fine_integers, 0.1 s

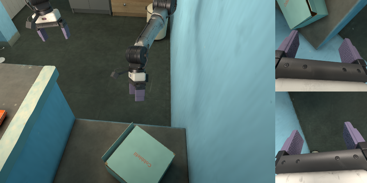R 436 -82 378, 6 18 -98, 45 -88 -13, 94. L 444 323 213, 52 26 -81, -57 -61 -56, 94. Base. Camera 877 566 863, -54 -30 -78, -48 88 0
43641,-8189,37769,-28968,-6851,-1519,9400,44432,32335,21340,-23990,10340,-5388,9400,0,0,0

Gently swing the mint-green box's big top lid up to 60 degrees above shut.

43678,-8196,37764,-28967,-6854,-1519,9400,46261,33517,18334,-22172,10639,-5655,9400,-15,-5,1
